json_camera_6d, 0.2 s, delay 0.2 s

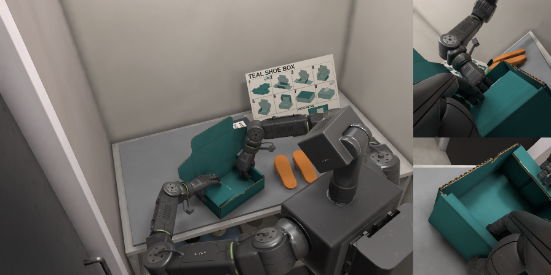R 175 148 1557, 26 59 77, -69 67 -28, 4, tips 14 31 104, 20 47 104, 3 47 102, -11 45 102, -23 47 91. L 21 205 1441, 44 43 79, -65 76 -5, 68, tips 13 1 104, 18 -78 105, 3 -81 106, -11 -79 102, -24 -80 90. Base. Camera 1203, -9 -74 -67
{"right": {"position": [0.175, 0.148, 1.557], "rotation": [0.679, 0.456, -0.574, -0.688, 0.669, -0.282], "gripper": 0.004, "thumb": [0.014, 0.031, 0.104], "index": [0.020, 0.047, 0.104], "middle": [0.003, 0.047, 0.102], "ring": [-0.011, 0.045, 0.102], "little": [-0.023, 0.047, 0.091]}, "left": {"position": [0.021, 0.205, 1.441], "rotation": [0.616, 0.490, -0.617, -0.651, 0.757, -0.049], "gripper": 0.068, "thumb": [0.013, 0.001, 0.104], "index": [0.018, -0.078, 0.105], "middle": [0.003, -0.081, 0.106], "ring": [-0.011, -0.079, 0.102], "little": [-0.024, -0.080, 0.090]}, "base": [0.000, 0.000, 0.000]}

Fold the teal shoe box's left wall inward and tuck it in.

{"right": {"position": [0.177, 0.154, 1.564], "rotation": [0.677, 0.455, -0.579, -0.687, 0.673, -0.275], "gripper": 0.000, "thumb": [0.018, 0.064, 0.085], "index": [0.017, 0.031, 0.097], "middle": [0.004, 0.043, 0.101], "ring": [-0.010, 0.041, 0.100], "little": [-0.023, 0.047, 0.091]}, "left": {"position": [0.020, 0.216, 1.454], "rotation": [0.621, 0.487, -0.615, -0.729, 0.646, -0.225], "gripper": 0.066, "thumb": [0.013, 0.000, 0.104], "index": [0.018, -0.079, 0.105], "middle": [0.003, -0.079, 0.106], "ring": [-0.011, -0.079, 0.102], "little": [-0.024, -0.080, 0.090]}, "base": [0.000, 0.000, 0.000]}
